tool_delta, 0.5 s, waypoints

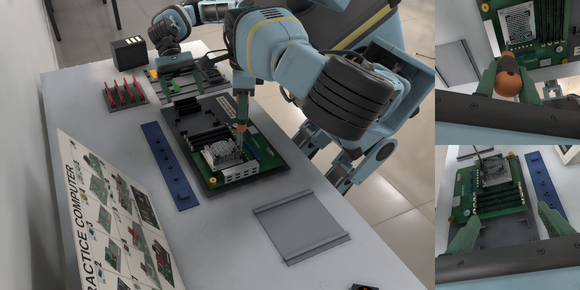R -106 601 904, 33 57 -75, -92 0 -40, 90. L 50 518 712, 0 100 0, 5 0 100, 31. Base. Camera 732, -1 66 75, 100 2 0

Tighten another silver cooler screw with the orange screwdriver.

R500500500 L501499500499500397469 B499500500
